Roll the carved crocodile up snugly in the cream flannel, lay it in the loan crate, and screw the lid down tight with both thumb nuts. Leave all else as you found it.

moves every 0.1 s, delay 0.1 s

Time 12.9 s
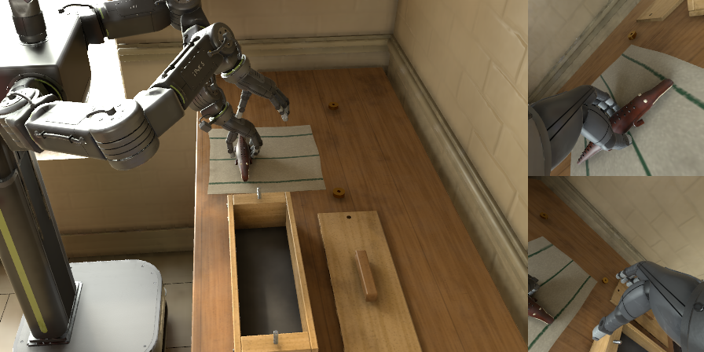C538 R497666517499600500600501508080t513490603i518589604m503589605r489590602l476588586e439633448 L484719551501600500400501495041t512489604i518436605m503436605r489436602l477440592e444646619

hold
L499499501
hold
hold
L499499500
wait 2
Lt500486498i499506499m501505498r500501500
Lt500495500i500502500m500502500
Lt500501500i500499500m500499500r500499500
Lt500501500m500499500r500499500l500498500
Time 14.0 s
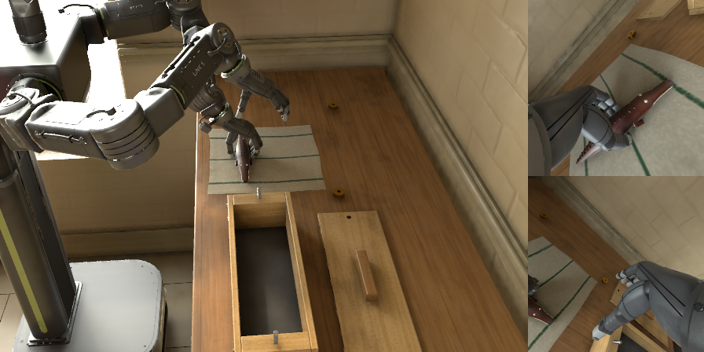C538 R497666517499600500600501508080t513490603i518589604m503589605r489590602l476588586e439633448 L484719551501600500400501495044t512491605i518435605m503435606r489436602l477440592e444647619

Lt500501500i500498500m500498500r500498500l500497500
L499500501t500502500i500498500m500497500r500497500l500496500
Lt500505500i500495500m500494500r500493500l500494500
Lt500507500i500491500m500491500r500490500l501488500
Lt500505500l501489500
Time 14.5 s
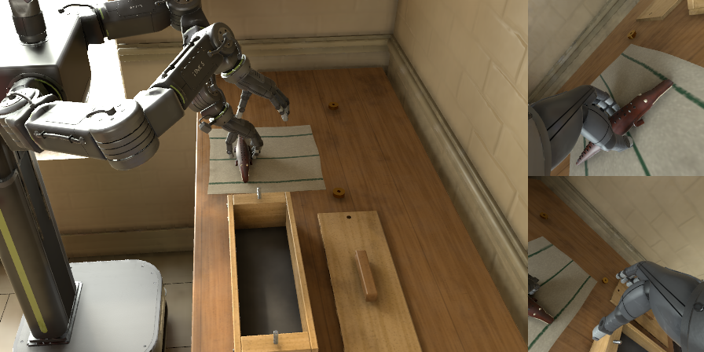C538 R497666517499600500600501508080t513490603i518589604m503589605r489590602l476588586e439633448 L484719551501600500400501495054t512496605i518429605m503429605r489429602l477431592e444647619

Lt500502500
Ll500498500
Ll499498499
Lt500499500
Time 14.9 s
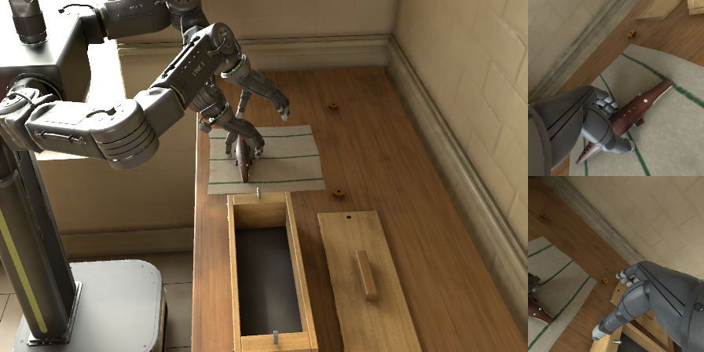C538 R497666517499600500600501508080t513490603i518589604m503589605r489590602l476588586e439633448 L484719551501600500400501495060t512498605i518424605m503425605r489424602l477425592e444647619

L499496500
L499492500
L499487500l500497499
L499483501
L499478501e498482500
